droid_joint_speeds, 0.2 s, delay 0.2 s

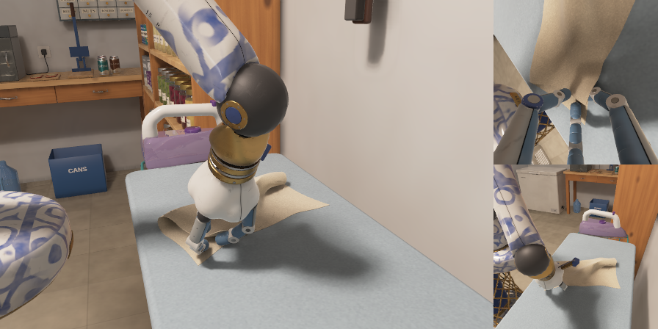R joints 26 35 -4 107 29 63 30, 429 -94 899, -10 50 -86, 18 -84 -51, 17, tips 0 -17 146, 14 8 146, -14 8 146. Torso joints 532. Camera 313 -623 1195, 30 90 -33, 95 -32 -3

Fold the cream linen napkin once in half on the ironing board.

[0.10, -0.03, -0.05, 0.00, -0.05, 0.07, -0.10, 0.88, 0.000, 0.000, 0.000, 0.000, 0.000, 0.000, 0.000, 0.000, 0.000, 0.000]
